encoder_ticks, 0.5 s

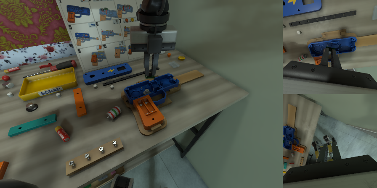R joints -5 136 37 102 -38 101 -129, 322 -269 242, 0 0 -100, -26 -97 0, 15. L joints 124 20 -110 94 -59 83 -97, 424 54 83, 0 0 -100, 30 -95 0, 10. Torso joints 210. Base. Head 12 45. Camera 119 17 286, 69 15 -71, 21 -98 0
1988,3592,2467,3214,1611,3192,575,15,3461,2281,800,3117,1381,2987,945,10,210,0,0,2048,2186,2560

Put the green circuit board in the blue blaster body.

1989,3593,2467,3213,1611,3192,575,15,3490,2304,753,3165,1394,2947,1140,8,210,0,0,2048,2185,2560
